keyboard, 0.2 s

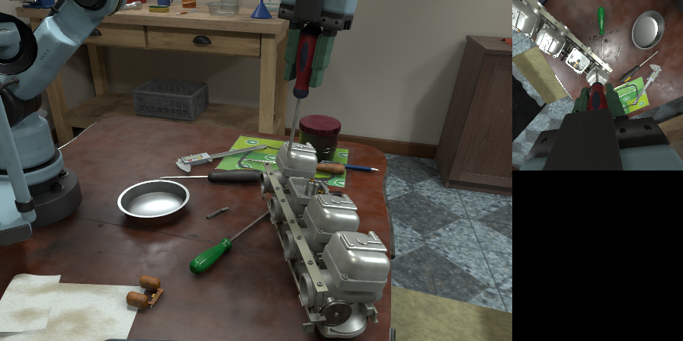R 76 150 583, -12 99 -3, -87 -9 48, 32. Camera 424, 1 48 88, 100 -3 0

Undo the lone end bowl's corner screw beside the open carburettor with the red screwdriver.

> k2 e18 l1 x10
